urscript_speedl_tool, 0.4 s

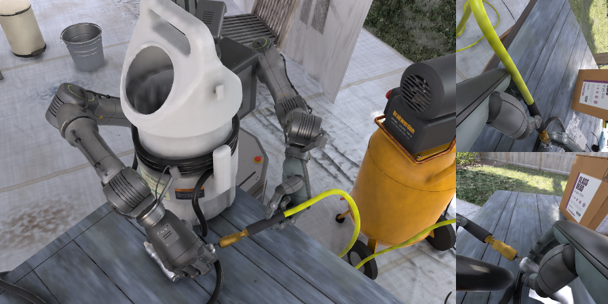R -51 825 464, 40 89 22, 51 -2 -86, 23, tips 15 31 148, 24 73 150, 5 71 149, -15 68 145, -32 69 130. L 104 786 533, -72 15 -68, -51 -77 38, 4, tips 19 -41 147, 19 -73 149, 8 -53 75, -12 -51 66, -26 -49 61. Camera 1667, 0 72 69, 100 0 0

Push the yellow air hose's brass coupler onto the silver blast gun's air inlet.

speedl(in_tool([0.000, 0.000, 0.000, 0.00, 0.00, 0.00]), a=5) # right
rq_move(237) # right
set_thumb([0.000, 0.000, 0.000]) # right
set_index([0.000, 0.000, 0.000]) # right
set_middle([0.000, 0.000, 0.000]) # right
set_ring([0.000, 0.000, 0.000]) # right
set_little([0.000, 0.000, 0.000]) # right
speedl(in_tool([0.019, 0.030, 0.005, 0.00, 0.00, 0.00]), a=5) # left
rq_move(255) # left
set_thumb([0.000, 0.002, 0.004]) # left
set_index([0.000, 0.000, 0.000]) # left
set_middle([0.000, 0.000, 0.000]) # left
set_ring([0.000, 0.000, 0.000]) # left
set_little([0.000, 0.000, 0.000]) # left
